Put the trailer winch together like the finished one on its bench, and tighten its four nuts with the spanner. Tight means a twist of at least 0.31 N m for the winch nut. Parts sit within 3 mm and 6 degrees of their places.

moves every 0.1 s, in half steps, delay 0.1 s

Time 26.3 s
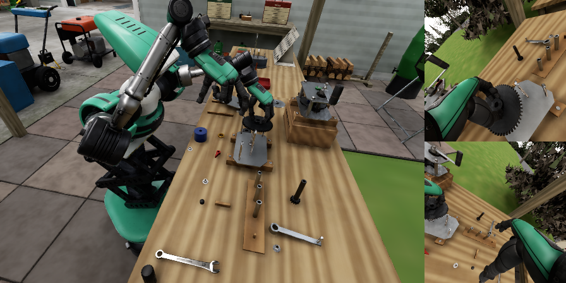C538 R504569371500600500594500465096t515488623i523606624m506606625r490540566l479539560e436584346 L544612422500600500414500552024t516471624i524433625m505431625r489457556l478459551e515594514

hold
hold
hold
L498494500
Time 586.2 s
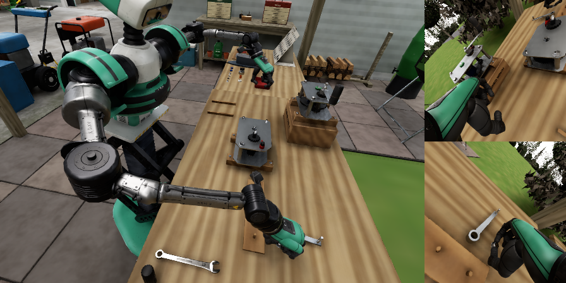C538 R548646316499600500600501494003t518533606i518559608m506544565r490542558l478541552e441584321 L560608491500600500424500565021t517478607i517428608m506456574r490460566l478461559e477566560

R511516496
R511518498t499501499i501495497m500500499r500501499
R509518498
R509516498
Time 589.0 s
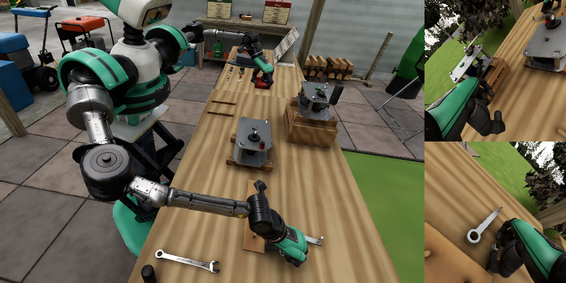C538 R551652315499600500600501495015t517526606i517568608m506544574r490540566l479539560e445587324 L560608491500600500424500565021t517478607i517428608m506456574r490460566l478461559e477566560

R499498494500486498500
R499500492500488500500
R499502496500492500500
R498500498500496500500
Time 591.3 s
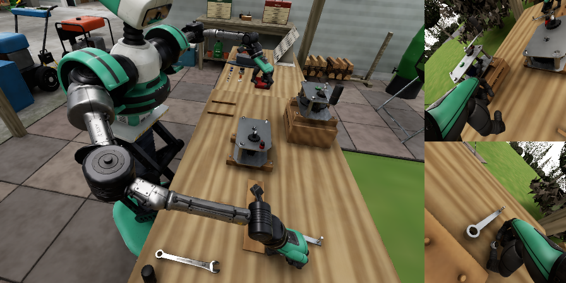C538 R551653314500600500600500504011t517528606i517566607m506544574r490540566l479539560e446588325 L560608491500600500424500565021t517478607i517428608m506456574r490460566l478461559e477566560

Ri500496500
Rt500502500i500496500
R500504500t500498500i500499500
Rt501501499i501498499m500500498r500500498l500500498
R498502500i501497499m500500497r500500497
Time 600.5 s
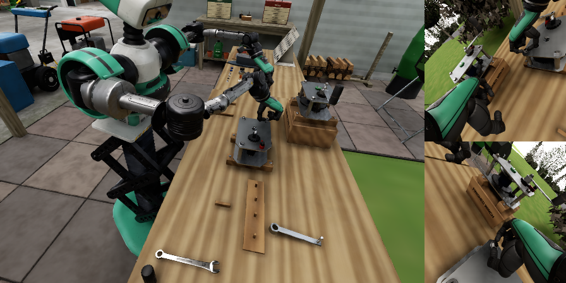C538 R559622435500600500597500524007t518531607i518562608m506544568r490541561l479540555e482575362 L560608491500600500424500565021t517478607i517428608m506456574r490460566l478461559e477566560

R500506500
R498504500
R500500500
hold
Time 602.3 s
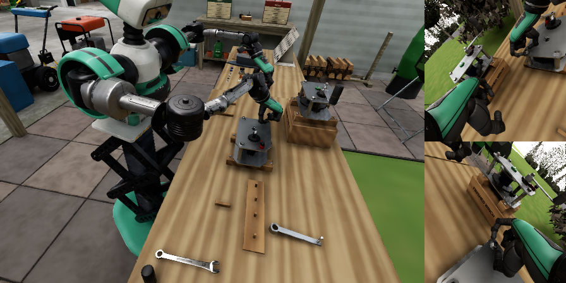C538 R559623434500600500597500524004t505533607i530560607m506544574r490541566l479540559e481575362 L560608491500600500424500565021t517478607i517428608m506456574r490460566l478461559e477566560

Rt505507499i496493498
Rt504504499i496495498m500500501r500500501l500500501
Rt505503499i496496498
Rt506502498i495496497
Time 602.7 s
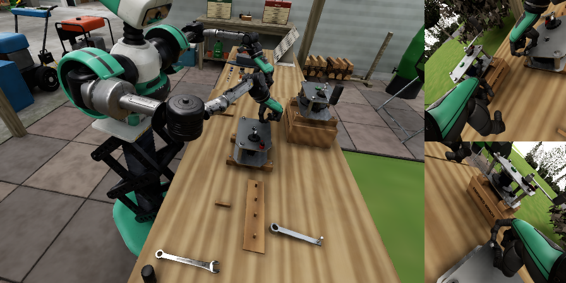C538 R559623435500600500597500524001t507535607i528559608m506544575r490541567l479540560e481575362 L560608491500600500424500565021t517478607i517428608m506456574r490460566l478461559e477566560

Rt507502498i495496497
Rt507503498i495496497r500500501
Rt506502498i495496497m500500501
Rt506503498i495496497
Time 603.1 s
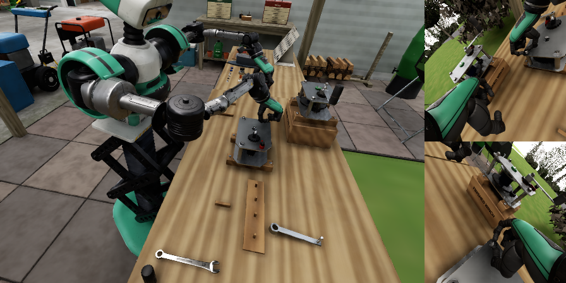C538 R559623435499600500597501525004t513534607i523561609m506544575r490541567l479540560e481575362 L560608491500600500424500565021t517478607i517428608m506456574r490460566l478461559e477566560

Rt506503498
Rt505503498
Rt503498499i499501499
Rt503496500i500505500
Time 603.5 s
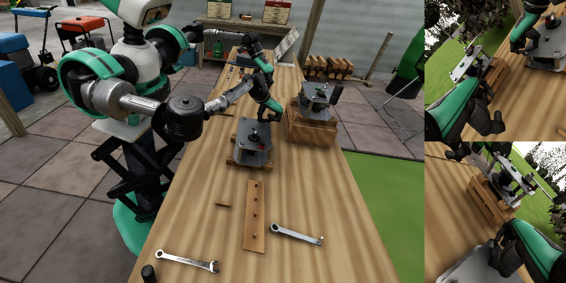C538 R559624434499600500597501524005t517532607i518561608m506544576r490541568l479540560e481576362 L560608490500600501424499565021t517478607i517428608m506456574r490460566l478461559e477566560

Rt502496500l500500501
Rt496498500i503503500
Rt490500500i508499500
Rt487502500i511496500
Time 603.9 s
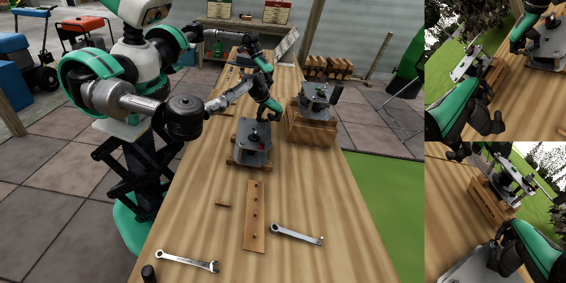C538 R559623435500600500597500525011t516529607i520566608m506544576r490541568l479540561e481575362 L560608491500600500424500565021t517478607i517428608m506456574r490460566l478461559e477566560

Rt490503500i508495500
Rt496505499i503495499
Rt502506499i498494498
Rt505507499i496493498
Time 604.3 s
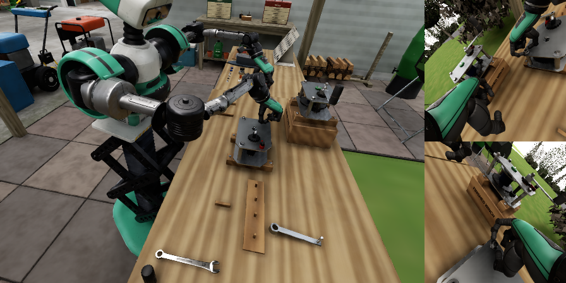C538 R559623435500600500597501524004t505533606i529560607m506544576r490541568l479540561e481575362 L560608491500600500424500565021t517478607i517428608m506456574r490460566l478461559e477566560

Rt505505500
Rt505503499
Rt506503499i496496498
Rt506502498i495496497
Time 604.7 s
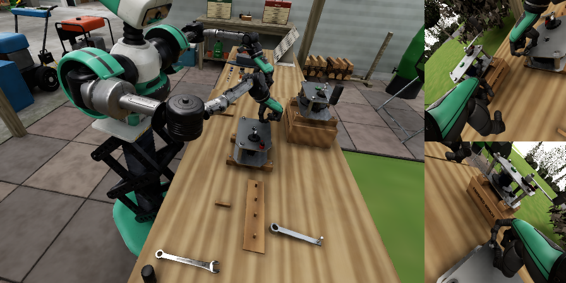C538 R559623434500600500597500524002t508535607i528559608m506544576r490541568l479540561e481575362 L560608491500600500424500565021t517478607i517428608m506456574r490460566l478461559e477566560

Rt507503498i494497497
Rt507503498i494496497
Rt507503497i495495497
Rt506504497i496494497
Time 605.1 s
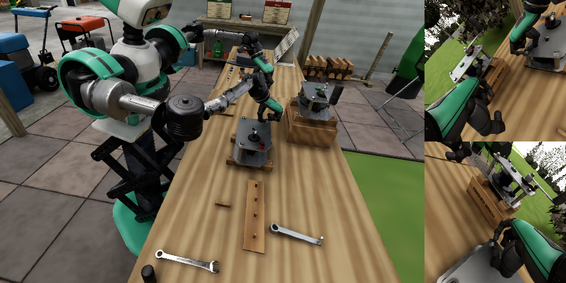C538 R559623434500600500597500525006t514532608i521562608m506544576r490541568l479540561e481575362 L560608491500600500424500565021t517478607i517428608m506456574r490460566l478461559e477566560

Rt505504497
Rt503499499i499500499
Rt502498499i500503500
Rt501497500i499505500
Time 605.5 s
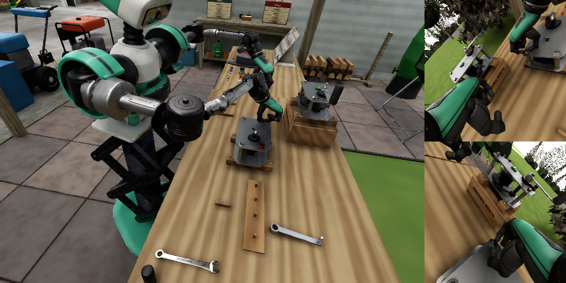C538 R559623434500600500597501524007t518531607i518562608m506544576r490541568l479540561e481575362 L560608491500600500424500565021t517478607i517428608m506456574r490460566l478461559e477566560

Rt498497500i502504500
Rt493499500i507501500
Rt488502500i510497500
Rt488503500i510495500
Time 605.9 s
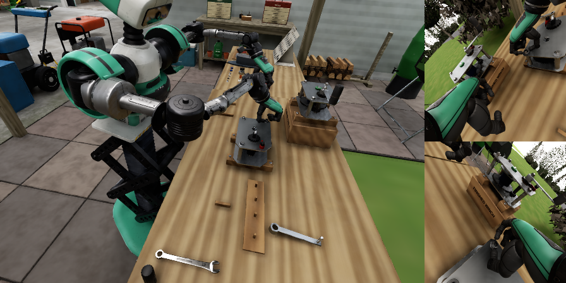C538 R559623435500600500597501524011t512529607i525565608m506544576r490541568l479540561e481575362 L560608491500600500424500565021t517478607i517428608m506456574r490460566l478461559e477566560

Rt493504500i505495500
Rt500505500i500494499
Rt504507499i496493498
Rt505507499i496493498
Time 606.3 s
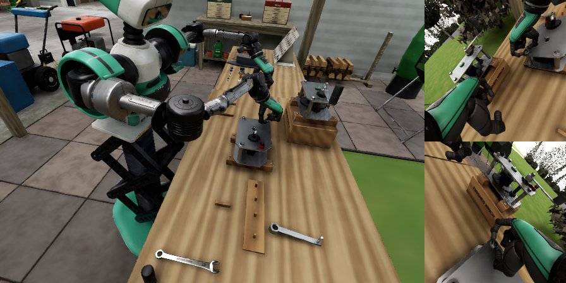C538 R559623435500600500597501524003t506534607i529559607m506544576r490541568l479540561e481575362 L560608491500600500424500565021t517478607i517428608m506456574r490460566l478461559e477566560

Rt504503499i496495498
Rt505503498
Rt506502498i495496497
Rt507503498i495497497
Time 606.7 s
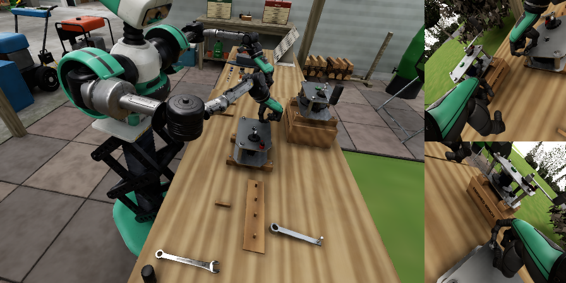C538 R559623435500600500597500524002t508534607i527559608m506544576r490541568l479540561e481575362 L560608491500600500424500565021t517478607i517428608m506456574r490460566l478461559e477566560

Rt508503498i495497497
Rt508503498i495496497
Rt507503497i495495497
Rt506504497
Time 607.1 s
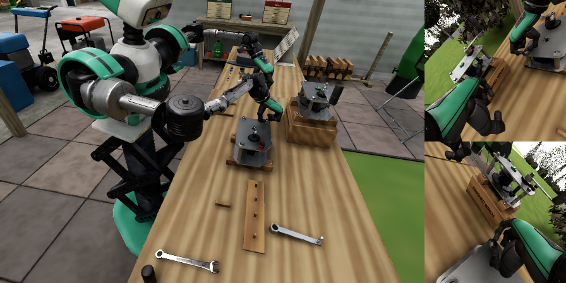C538 R559623434500600500597501524005t515533607i521562609m506544576r490541568l479540561e481575362 L560608490500600501424500565021t517478607i517428608m506456574r490460566l478461559e477566560

hold
Rt502498499i500502499
Rt502497499i500504499
Rt500497500
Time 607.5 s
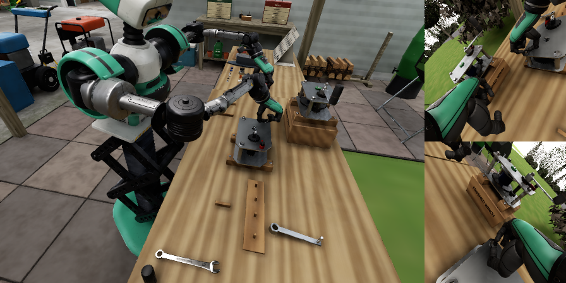C538 R559624434500600500597501525008t519530606i518563607m506544576r490541568l479540561e481576362 L560608491500600501424500565021t517478607i517428608m506456574r490460566l478461559e477566560

Rt495498500i504502500
Rt489500500i509499500
Rt487502500i511496500
R500500500t491504500
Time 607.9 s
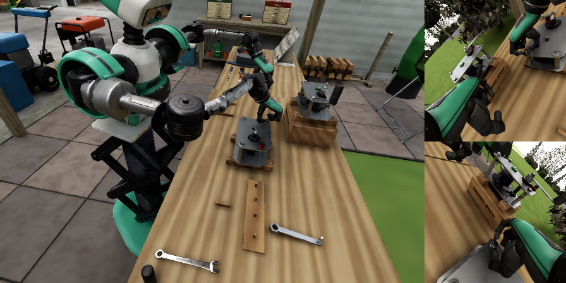C538 R559623435500600500597501525010t511529606i525565607m506544576r490541568l479540561e481575362 L560608491500600500424500565021t517478607i517428608m506456574r490460566l478461559e477566560

Rt497505500i502495500
Rt503507499i498493499
Rt505507499i496493499
Rt505504499
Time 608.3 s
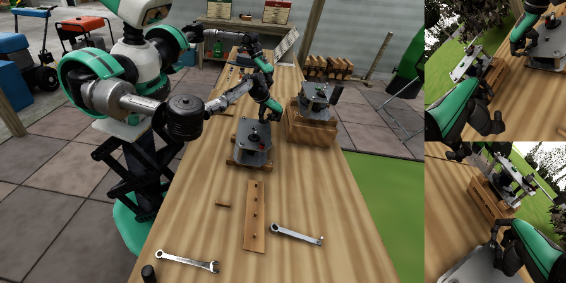C538 R559624435500600500597500524001t507535606i529558607m506544576r490541568l479540561e481576362 L560608491500600500424500565021t517478607i517428608m506456574r490460566l478461559e477566560

Rt505503499i496496498
Rt506503498i496496497
Rt506503498i495496497
Rt507503498i495496497
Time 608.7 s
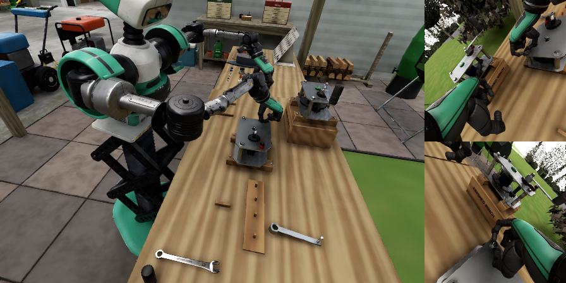C538 R559623435500600500597500524003t509534607i527559608m506544576r490541568l479540561e481575362 L560608491500600500424500565021t517478607i517428608m506456574r490460566l478461559e477566560

Rt507503497i494496497
Rt507503497i495495497
Rt506504497i496495497
Rt505504497
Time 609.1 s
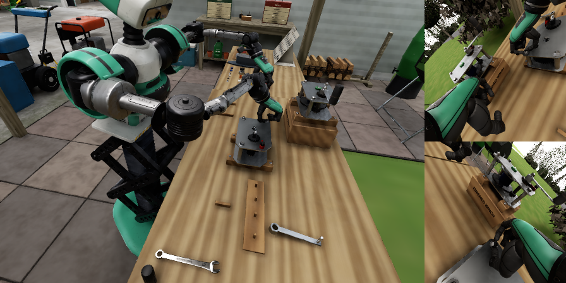C538 R559623434500600500597501524006t516532607i519562608m506544576r490541568l479540561e481575362 L560608491500600500424500565021t517478607i517428608m506456574r490460566l478461559e477566560

Rt502499499i499500499
Rt502497499i500504499
hold
Rt497498500i502503500
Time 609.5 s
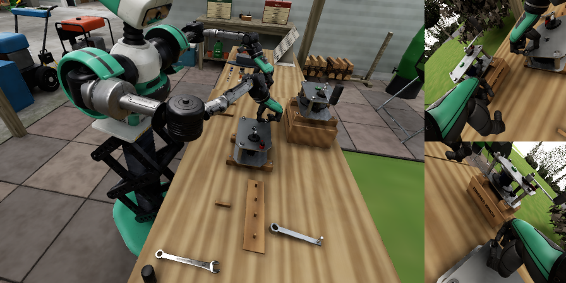C538 R559624435500600500597501525010t519529606i518565607m506544576r490541568l479540561e481576362 L560608491500600500424500565021t517478607i517428608m506456574r490460566l478461559e477566560

Rt491500500i507500500
Rt488502500i511497500
Rt489503500i509496500
Rt495504500i504495500
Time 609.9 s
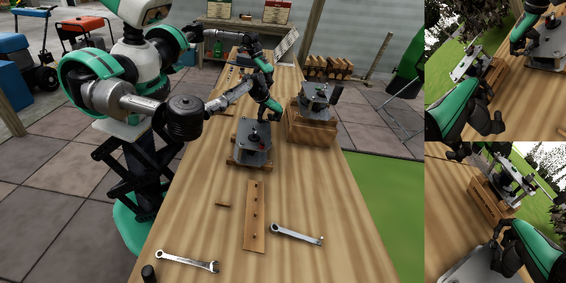C538 R559624435500600500597501524009t509530606i527564607m506544576r490541568l479540561e481576362 L560608491500600500424500565021t517478607i517428608m506456574r490460566l478461559e477566560

Rt501506499i499494499
Rt504507499i496493498
Rt505505499
Rt505503499
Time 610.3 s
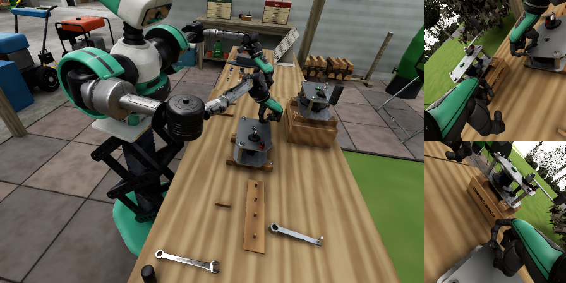C538 R559623435500600500597500524001t507535606i528559607m506544576r490541568l479540561e481576362 L560608491500600500424500565021t517478607i517428608m506456574r490460566l478461559e477566560

Ri496496498
Rt506502499i495496498
Rt507502499i495496498
Rt508503498i495496497
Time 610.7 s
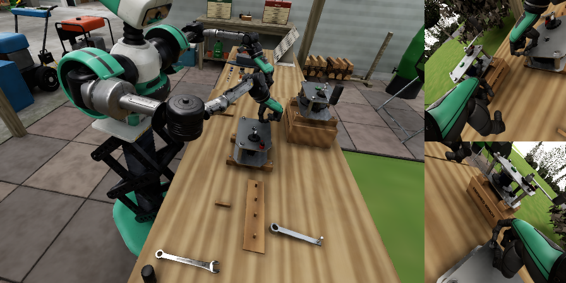C538 R559623434500600500597501524003t510534607i524559608m506544576r490541568l479540561e481575362 L560608491500600500424500565021t517478607i517428608m506456574r490460566l478461559e477566560

Rt508503498i496497498
Rt507503498i496497498
Rt507503498
Rt504498499i498502500
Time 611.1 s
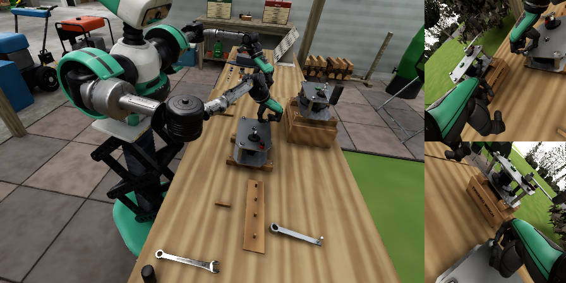C538 R559623434500600500597501524004t517533607i518559607m506544576r490541568l479540561e481575362 L560608490500600501424500565021t517478607i517428608m506456574r490460566l478461559e477566560

Rt502497499i499505500
Rt502496500i499507501
Rt499497500i501505501
Rt494499500i506501500
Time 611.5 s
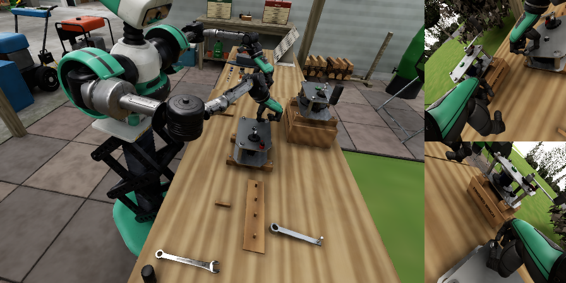C538 R559624435500600500597501525011t519529607i518566608m506544576r490541568l479540561e482576362 L560608491500600500424500565021t517478607i517428608m506456574r490460566l478461559e477566560

Rt489501500i510498500
Rt487503500i510496500
Rt492504500i506495500
Rt499505499i501494499
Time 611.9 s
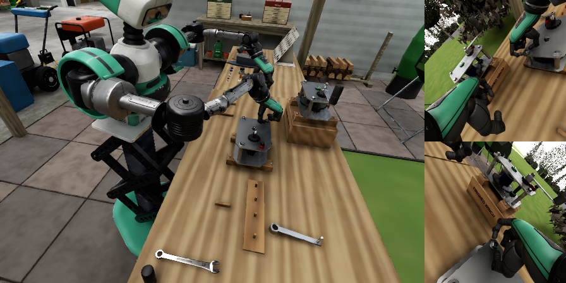C538 R559624435500600500597501524008t506530607i529563608m506544576r490541568l479540561e482576362 L560608491500600500424500565021t517478607i517428608m506456574r490460566l478461559e477566560

Rt504507499i497493498
Rt505507499i496493498
Rt504504500
Rt505503499i496496498
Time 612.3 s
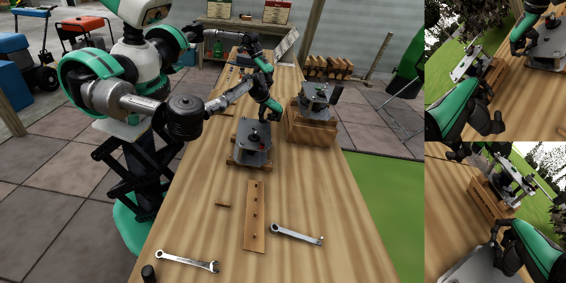C538 R559623435500600500597500524001t507535607i529558608m506544576r490541568l479540561e481575362 L560608491500600500424500565021t517478607i517428608m506456574r490460566l478461559e477566560

Rt506503498i495496497
Rt507502498i495497497
Rt507503498i494496497
Rt508503498i495496497
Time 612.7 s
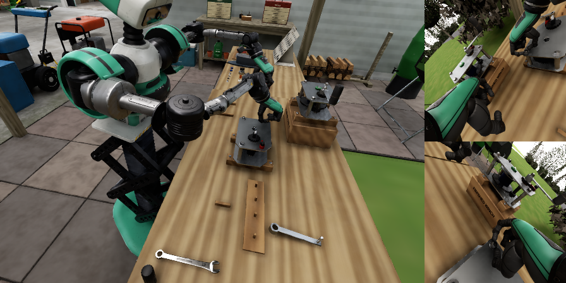C538 R559623434500600500597501524004t510534607i525561609m506544576r490541568l479540561e481575362 L560608491500600500424500565021t517478607i517428608m506456574r490460566l478461559e477566560

Rt507503498i495495497
Rt506504497
Rt505504497
Rt502498499i499501499
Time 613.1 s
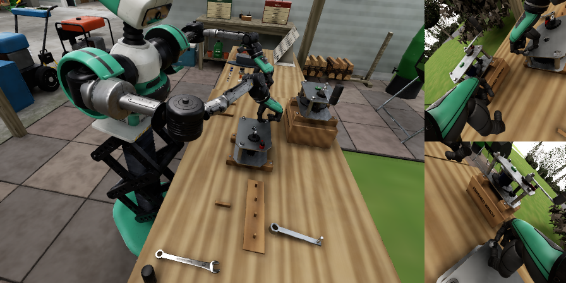C538 R559624434500600500597501524006t518532607i518562608m506544576r490541568l479540561e481576362 L560608491500600501424500565021t517478607i517428608m506456574r490460566l478461559e477566560

Rt502497499i499504499
Rt500497500
Rt496498500i503503500
Rt491500500i509500500
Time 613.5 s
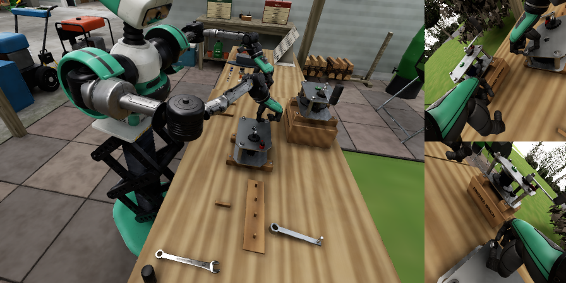C538 R559624435500600500597501525011t519529606i518565607m506544576r490541568l479540561e481576362 L560608491500600500424500565021t517478607i517428608m506456574r490460566l478461559e477566560

Rt488502500i512497500
Rt490504500i508495500
Rt496505500i503495500
Rt502506499i498493499
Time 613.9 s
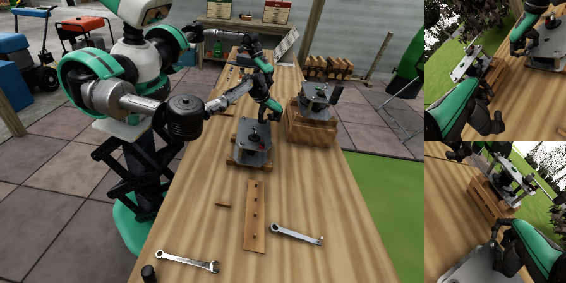C538 R559624435500600500597501525007t506531606i530562607m506544576r490541568l479540561e481576362 L560608491500600500424500565021t517478607i517428608m506456574r490460566l478461559e477566560

Rt505507499i496493498
Rt505505499
Rt504503499i497497499
Rt505502499i497498499
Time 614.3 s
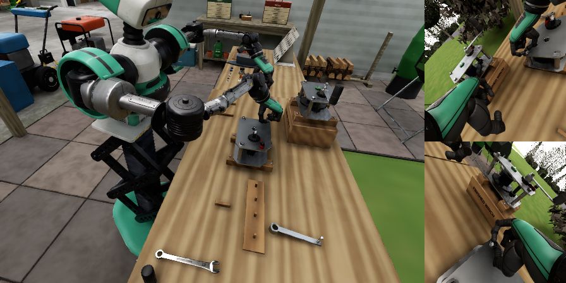C538 R559623434500600500597500524000t508536606i527556607m506544576r490541568l479540561e481575362 L560608491500600501424500565021t517478607i517428608m506456574r490460566l478461559e477566560

Rt505502499i496498499
Rt507502499i496499499
Rt508502498i496499498
Rt508502498i496498498
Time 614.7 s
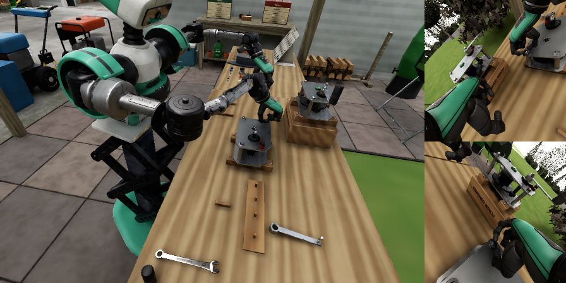C538 R559623434500600500597501524002t511534607i523559608m506544576r490541568l479540561e481575362 L560608491500600501424500565021t517478607i517428608m506456574r490460566l478461559e477566560

Rt507503497i496497498
hold
Rt503498499i499502500
Rt502497499i499505500
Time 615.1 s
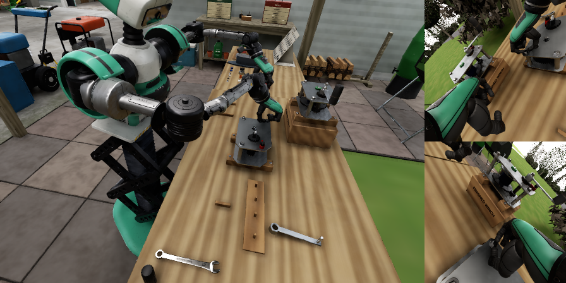C538 R559624434500600500597501525004t518532607i518560607m506544576r490541568l479540561e481576362 L560608490500600501424500565021t517478607i517428608m506456574r490460566l478461559e477566560

Rt502496500i499506501
R500500500t498497500i501505501
Rt493499500i507501500
Rt488501500i511498500
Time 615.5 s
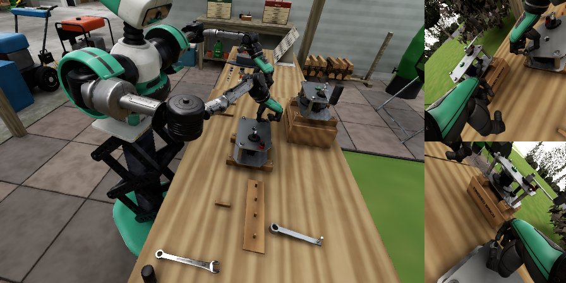C538 R559624435500600500597501525011t518529606i519566608m506544576r490541568l479540561e482576362 L560608491500600500424500565021t517478607i517428608m506456574r490460566l478461559e477566560

Rt488503500i510496500
R500500500t494504500i505495500
Rt500506500i500494499
Rt504507499i496493498
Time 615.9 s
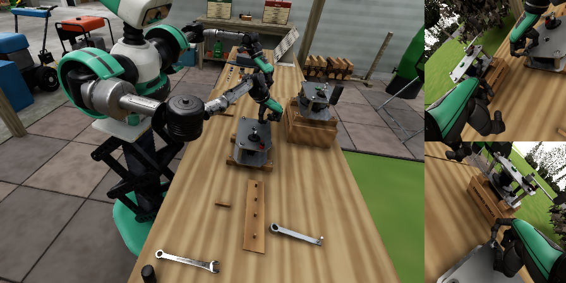C538 R559624435500600500597501524005t505532606i530561608m506544576r490541568l479540561e481576362 L560608491500600500424500565021t517478607i517428608m506456574r490460566l478461559e477566560

Rt505507499i496493498
Rt504503499i496495498
Rt505503499i496496498
Rt506502498i495496497
Rt507502498i495496497
